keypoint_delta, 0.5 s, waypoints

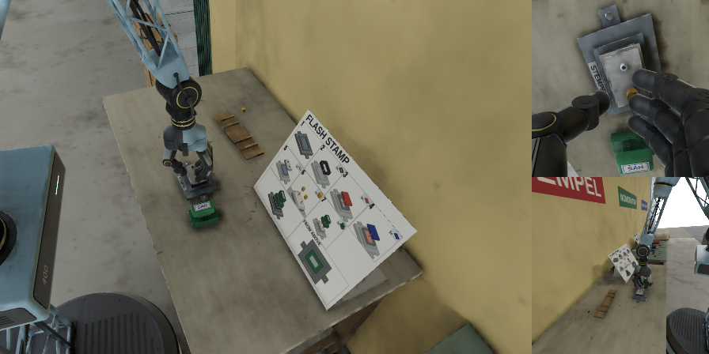R -165 741 670, 1 100 0, 99 -1 13, 20, tips 0 -24 176, 30 21 178, 0 20 177, -30 21 178. Base. Camera 1616, 6 75 66, 100 -8 0

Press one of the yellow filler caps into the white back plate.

R514484502493500499502501500t500500500i500500500m500503501r500500500 B500500500
